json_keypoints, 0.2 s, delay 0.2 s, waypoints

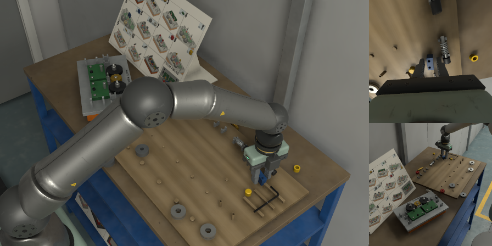R 619 -169 31, 0 0 -100, 98 -21 0, 30. Base. Camera -39 -680 1040, 43 56 -71, 80 -60 0
{"arm": {"points": [619.9, -169.2, 150.6, 594.7, -164.0, 30.8, 644.1, -174.6, 30.5]}, "base": [0.0, 0.0, 0.000]}

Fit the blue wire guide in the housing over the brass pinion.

{"arm": {"points": [620.1, -168.3, 149.8, 606.6, -165.8, 29.9, 632.5, -171.2, 29.8]}, "base": [0.1, 0.6, 0.000]}
